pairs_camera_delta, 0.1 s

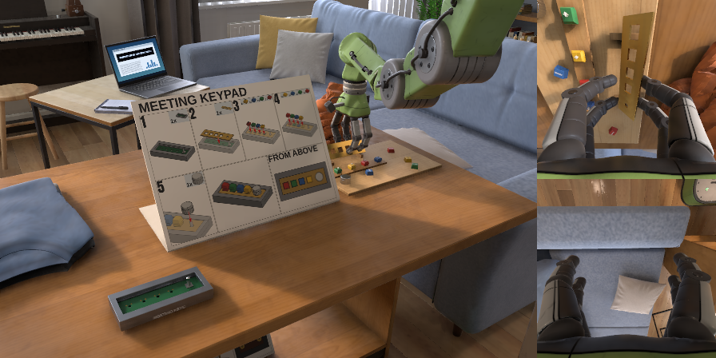R 935 -339 1481, -1 89 45, -85 23 -48, 126, tips 18 -74 147, 18 74 147, -18 74 147, -18 -74 147. L 220 -92 1344, -1 89 46, -51 -40 76, 28, tips 18 23 147, 18 -21 147, -18 -21 147, -18 21 147. Base. Camera 574, 1 -89 -46

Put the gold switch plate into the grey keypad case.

R: position x=+0 y=+0 z=+0 rotation rx=+0.1 ry=+0.0 rz=+0.0 | L: position x=+0 y=+3 z=+0 rotation rx=+0.0 ry=+0.3 rz=+0.5 grip=+18 thumb thumb_x=+0 thumb_y=+13 thumb_z=+0 index index_x=+0 index_y=-11 index_z=+0 middle middle_x=+0 middle_y=-11 middle_z=+0 ring ring_x=+0 ring_y=+11 ring_z=+0 | base forward=+0 left=+0 turn_left=+0.0
